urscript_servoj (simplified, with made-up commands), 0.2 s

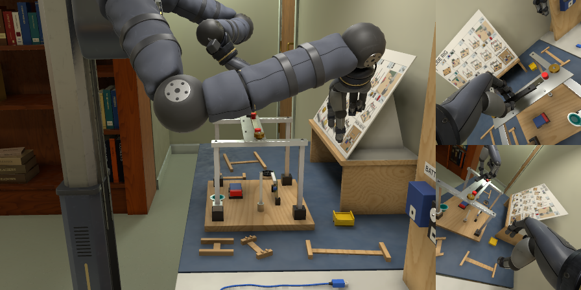R joints 27 40 -11 89 85 -90 -64, 509 -271 1123, 3 14 -99, 17 97 14, 56, tips 15 11 125, 24 82 126, 7 82 125, -10 40 66, -21 39 59. L joints 65 24 -100 134 23 -101 101, 352 21 1109, 0 0 -100, -99 11 0, 8, tips 16 -35 124, 24 -58 126, 7 -58 125, -10 -43 56, -22 -42 51. Torso joints 938. Base. Camera 251 -1112 1362, 1 95 -30, 100 -2 -2
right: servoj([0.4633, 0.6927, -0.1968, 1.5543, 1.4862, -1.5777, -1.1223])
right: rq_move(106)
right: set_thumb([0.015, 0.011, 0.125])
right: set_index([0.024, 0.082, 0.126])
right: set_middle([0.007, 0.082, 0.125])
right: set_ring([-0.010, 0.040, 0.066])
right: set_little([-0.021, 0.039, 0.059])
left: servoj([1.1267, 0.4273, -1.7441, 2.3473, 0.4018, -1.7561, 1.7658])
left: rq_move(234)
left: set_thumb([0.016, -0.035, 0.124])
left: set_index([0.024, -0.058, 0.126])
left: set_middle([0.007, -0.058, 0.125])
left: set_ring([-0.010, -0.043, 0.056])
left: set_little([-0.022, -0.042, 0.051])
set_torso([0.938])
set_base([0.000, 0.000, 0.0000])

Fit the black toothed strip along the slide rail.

right: servoj([0.4624, 0.6926, -0.1966, 1.5561, 1.4861, -1.5771, -1.1212])
right: rq_move(105)
right: set_thumb([0.015, 0.012, 0.125])
left: servoj([1.0740, 0.3406, -1.7588, 2.2924, 0.3671, -1.8299, 1.8375])
left: rq_move(255)
left: set_thumb([0.017, -0.045, 0.121])
left: set_index([0.023, -0.052, 0.123])
left: set_middle([0.006, -0.054, 0.123])
left: set_ring([-0.011, -0.043, 0.056])
left: set_little([-0.021, -0.041, 0.052])
